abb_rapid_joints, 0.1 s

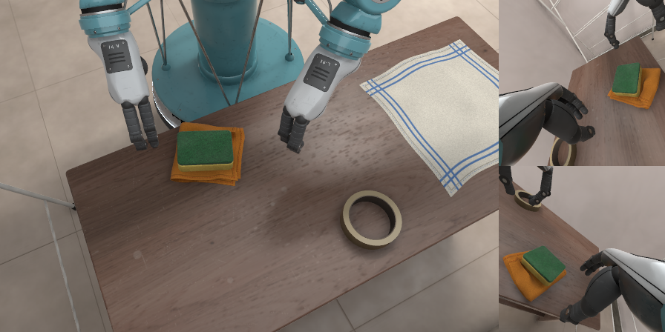R joints 83 16 -108 113 -162 71 -96, 435 37 605, 0 0 -100, 85 52 0, 82, tips 15 -2 124, 21 95 126, 4 95 125. L joints -4 67 -22 138 11 -54 54, 385 275 614, -1 0 -100, -98 20 1, 26, tips 15 -26 124, 21 -68 125, 4 -67 125. Torso joints 116. Camera 711 302 1099, -44 -15 -89, -32 95 0
T_ROB_R: MoveAbsJ [82.8,15.9,-108.4,113.2,-161.8,71.0,-96.0], vmax, fine, tool0;
T_ROB_R: g_MoveTo 82.3;
T_ROB_R: Set_thumb [15.2,-1.8,124.1];
T_ROB_R: Set_index [21.3,95.4,125.6];
T_ROB_R: Set_middle [3.9,95.4,125.4];
T_ROB_L: MoveAbsJ [-4.2,67.3,-22.0,138.3,11.3,-53.8,53.5], vmax, fine, tool0;
T_ROB_L: g_MoveTo 25.9;
T_ROB_L: Set_thumb [15.2,-26.5,124.3];
T_ROB_L: Set_index [21.0,-67.5,125.4];
T_ROB_L: Set_middle [3.8,-67.3,125.3];
Set_torso [115.6];

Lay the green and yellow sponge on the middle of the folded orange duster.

T_ROB_R: MoveAbsJ [85.6,22.9,-109.7,118.1,-161.0,67.2,-98.8], vmax, fine, tool0;
T_ROB_R: Set_index [21.4,95.4,125.7];
T_ROB_R: Set_middle [3.9,95.4,125.5];
T_ROB_L: MoveAbsJ [-4.2,67.2,-22.0,138.3,11.4,-53.9,53.5], vmax, fine, tool0;
T_ROB_L: g_MoveTo 25.8;
T_ROB_L: Set_thumb [15.2,-26.7,124.3];
T_ROB_L: Set_index [20.7,-68.3,126.2];
